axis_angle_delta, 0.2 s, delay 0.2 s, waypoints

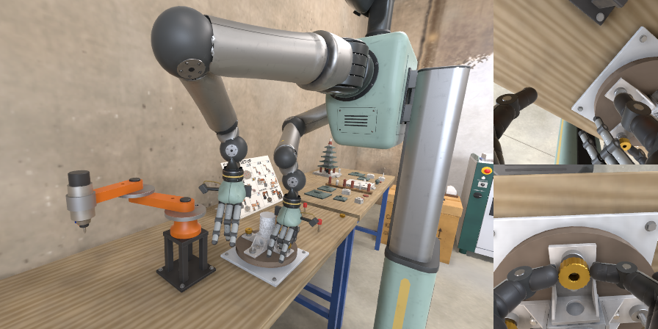R 217 142 72, -1 5 -100, -6 100 5, 26, tips 0 -24 129, 23 88 141, 0 20 131, -23 83 142. L 304 331 180, 0 0 -100, 52 -85 0, 74, tips 0 47 145, 23 -101 131, 0 -45 146, -23 -101 131. Base. Camera -130 804 496, 62 -76 -19, -77 -64 4

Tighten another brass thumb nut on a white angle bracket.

right position: 0.1 0.1 0.0; gripper: 5.4; thumb: 0.0 -1.5 0.8; index: 0.0 1.1 -0.9; middle: 0.0 1.7 0.5; ring: 0.0 1.7 -1.1
left position: 0.0 0.0 0.0; rotation: 1.00 0.07 0.07 0.1; gripper: 7.5; thumb: 0.0 0.0 0.0; index: 0.0 -0.2 -0.2; middle: 0.0 0.1 0.0; ring: 0.0 -0.2 -0.2
base: 0.0 0.0 0.0
